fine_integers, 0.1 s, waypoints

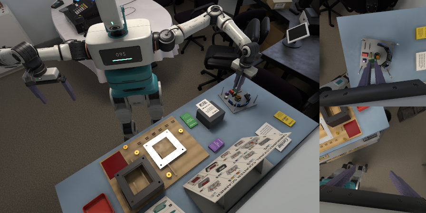R 330 -304 306, 0 0 -100, -1 -100 0, 128. L 206 635 109, 0 -1 -100, 84 54 0, 13. Base. Camera 947 166 930, -63 0 -78, 9 99 -7
32958,-30423,30622,31383,-138,31,12800,20630,63518,10867,15094,27489,-81,1290,0,0,0

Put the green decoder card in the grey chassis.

32963,-30394,30656,31419,-7,-5,12800,17120,66938,9267,18002,25689,46,35,0,-5,0
